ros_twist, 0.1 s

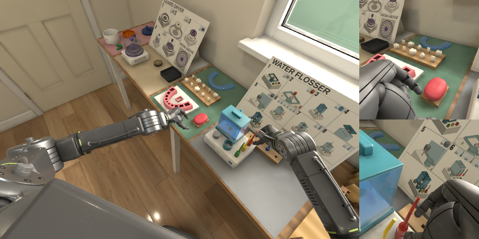R 548 -115 105, 5 35 -93, 99 -15 -1, 14, tips 13 20 104, 13 58 105, 6 37 57, -9 35 50, -18 34 45. L 520 156 110, 23 -60 -77, -93 -36 0, 24, tips 13 -14 104, 13 -64 105, 5 -37 62, -8 -34 56, -18 -33 50. Base. Camera 122 28 684, 56 22 -80, 37 -93 0

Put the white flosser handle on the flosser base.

right_twist: {linear: {x: 0.059, y: -0.002, z: 0.148}, angular: {x: 0.00, y: -0.01, z: 0.16}}
right_gripper: {position: 0.021}
right_thumb: {thumb_x: 0.000, thumb_y: 0.000, thumb_z: 0.000}
right_index: {index_x: 0.000, index_y: 0.000, index_z: 0.000}
right_middle: {middle_x: 0.000, middle_y: -0.001, middle_z: 0.016}
right_ring: {ring_x: 0.000, ring_y: -0.003, ring_z: 0.010}
right_little: {little_x: -0.002, little_y: 0.006, little_z: 0.010}
left_twist: {linear: {x: 0.000, y: 0.000, z: 0.000}, angular: {x: 0.00, y: 0.00, z: 0.00}}
left_gripper: {position: 0.024}
left_thumb: {thumb_x: 0.000, thumb_y: 0.000, thumb_z: 0.000}
left_index: {index_x: 0.000, index_y: 0.000, index_z: 0.000}
left_middle: {middle_x: 0.000, middle_y: 0.000, middle_z: 0.000}
left_ring: {ring_x: 0.000, ring_y: 0.000, ring_z: 0.000}
left_little: {little_x: 0.000, little_y: 0.000, little_z: 0.000}
cmd_vel: {linear: {x: 0.000, y: 0.000}, angular: {z: 0.00}}
